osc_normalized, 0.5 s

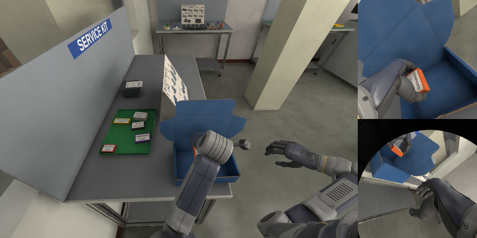R 401 -414 938, 41 27 -87, 57 67 48, 44, tips 15 18 125, 21 76 126, 4 77 126, -13 77 122, -27 79 109. L 426 -117 965, -1 1 -100, -100 -2 1, 65, tips 14 -8 125, 21 -88 126, 4 -89 125, -13 -89 122, -27 -86 109. Base. Camera 114 -6 1475, 71 -3 -71, -5 -100 0

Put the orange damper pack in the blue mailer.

[0.000, 0.000, 0.000, 0.000, 0.000, 0.000, 0.09, 0.000, 0.000, 0.000, 0.000, 0.000, 0.000, 0.000, 0.000, 0.000, 0.000, 0.000, 0.000, 0.000, 0.000, 0.000, 0.012, -0.297, -0.310, 0.000, 0.000, 0.000, -0.05, 0.000, 0.000, 0.000, 0.000, 0.000, 0.000, 0.000, 0.000, 0.000, 0.000, 0.000, 0.000, 0.000, 0.000, 0.000, 0.000, 0.000, 0.000]
